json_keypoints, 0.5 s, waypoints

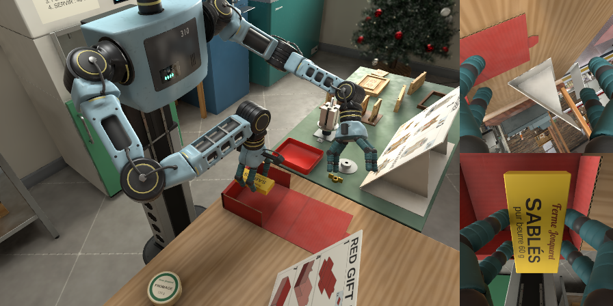R 378 -24 933, 0 0 -100, 0 -100 0, 44, tips 19 -29 130, 19 31 131, -19 31 131, -19 -30 131. L 607 144 957, 36 -64 -68, 88 0 47, 98, tips 18 58 131, 19 -57 131, -19 -57 131, -19 57 131. Base. Camera 718 -563 1578, -47 60 -65, 82 57 -6
{"right": {"points": [378.3, -23.8, 1053.4, 377.8, 8.5, 933.4, 378.0, -56.0, 933.4], "thumb": [18.9, -29.3, 130.4], "index": [18.6, 31.3, 130.8], "middle": [-18.6, 31.0, 130.9], "ring": [-18.6, -29.7, 130.9]}, "left": {"points": [563.2, 221.1, 1038.1, 658.8, 144.4, 984.5, 554.4, 144.2, 929.0], "thumb": [18.1, 57.6, 130.8], "index": [18.6, -56.8, 131.1], "middle": [-18.6, -56.7, 131.2], "ring": [-18.6, 56.6, 131.3]}, "base": [0.0, 0.0, 0.000]}

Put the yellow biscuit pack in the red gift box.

{"right": {"points": [379.0, -24.3, 968.5, 378.2, 0.5, 848.5, 378.8, -49.1, 848.5], "thumb": [18.9, -17.2, 127.7], "index": [18.6, 13.1, 126.2], "middle": [-18.6, 11.6, 126.2], "ring": [-18.6, -10.5, 126.0]}, "left": {"points": [563.0, 220.9, 1038.2, 658.6, 144.2, 984.7, 554.1, 144.0, 929.1], "thumb": [18.2, 57.8, 130.8], "index": [18.6, -57.1, 131.0], "middle": [-18.6, -57.1, 131.1], "ring": [-18.6, 57.0, 131.2]}, "base": [0.0, 0.1, 0.000]}
